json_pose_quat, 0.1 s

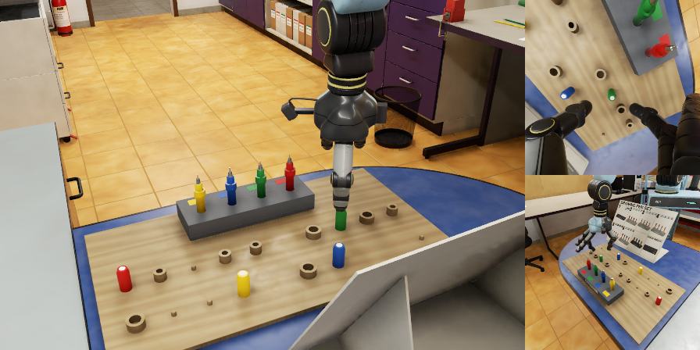R 530 -361 107, 2 -5 -100, 35 -93 5, 63, tips 0 -47 176, 30 121 160, 0 40 178, -30 125 156. Camera 254 378 566, 44 -75 -49, -87 -49 -3
{"arm": {"position": [0.530, -0.361, 0.107], "rotation": [0.025, 0.983, 0.180, 0.006], "gripper": 0.063, "thumb": [0.000, -0.047, 0.176], "index": [0.030, 0.121, 0.160], "middle": [0.000, 0.040, 0.178], "ring": [-0.030, 0.125, 0.156]}}

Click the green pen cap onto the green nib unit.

{"arm": {"position": [0.528, -0.361, 0.090], "rotation": [0.025, 0.988, 0.152, 0.006], "gripper": 0.043, "thumb": [0.000, -0.035, 0.176], "index": [0.030, 0.125, 0.156], "middle": [0.000, 0.029, 0.178]}}
